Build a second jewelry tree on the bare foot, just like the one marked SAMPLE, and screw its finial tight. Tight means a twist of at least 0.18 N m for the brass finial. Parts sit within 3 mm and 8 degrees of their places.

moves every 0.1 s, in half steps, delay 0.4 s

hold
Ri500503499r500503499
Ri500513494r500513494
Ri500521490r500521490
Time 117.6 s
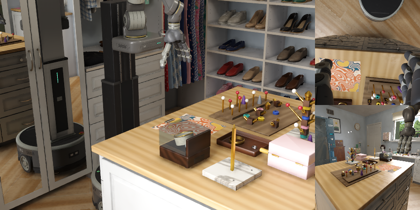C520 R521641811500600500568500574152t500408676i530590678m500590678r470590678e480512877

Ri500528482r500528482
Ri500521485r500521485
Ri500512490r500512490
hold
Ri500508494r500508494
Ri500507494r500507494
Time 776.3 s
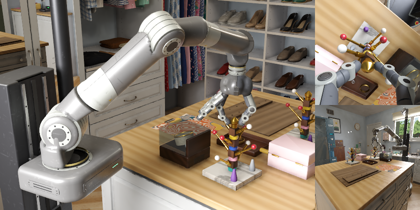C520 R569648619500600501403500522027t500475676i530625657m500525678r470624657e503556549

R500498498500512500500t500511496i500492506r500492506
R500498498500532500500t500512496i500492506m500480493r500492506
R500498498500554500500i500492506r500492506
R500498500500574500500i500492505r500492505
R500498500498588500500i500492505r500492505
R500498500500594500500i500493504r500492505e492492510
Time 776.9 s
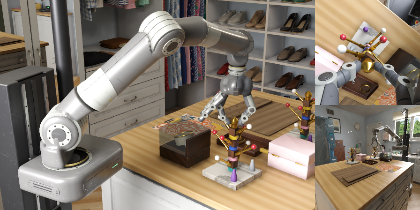C520 R569648619500600501406500533024t500475676i530615665m500523678r470614665e502555549

R500498500500598500500i500492504r500492504
R500498498500602500500
R500498500500602500500i500494503r500496502
R500498500500602500500i500494503r500495502
R500498500500602500500
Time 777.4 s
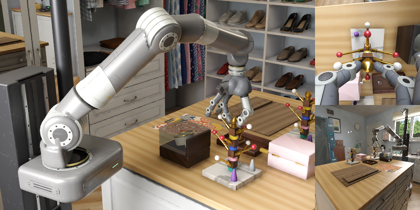C520 R569648619500600500452500588024t500475676i530605672m500523678r470604672e500553553

R500498500500602500500
R500500500500602500500
R500500500500602500500
R500498500500602500500
R500500500500602500500e492496514
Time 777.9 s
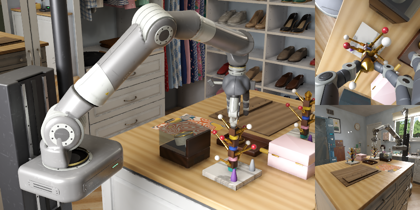C520 R569648619500600500547500588024t500475676i530596676m500522678r470596676e496550558

R500500500500600500500
R500500500500600500500
R500500500500602500500
R500500500500602500500
R500500500500602500500
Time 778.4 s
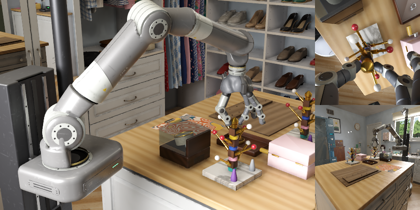C520 R569648619500600500600500509024t500475676i530595676m500522678r470595676e493549562

R500500500500602500500
R502500500500602500500
R502500500500602500500
R502500500500602500500
R502500500500602500500
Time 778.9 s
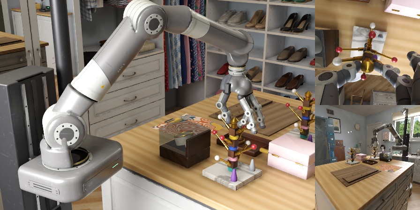C520 R569648619500600500562500422024t500475676i530595676m500522678r470595676e490547568

R502500500500602500500
R502500500500602500500e494500516
R502500500498598500500
R502500500500592500500
R502500500500574500500
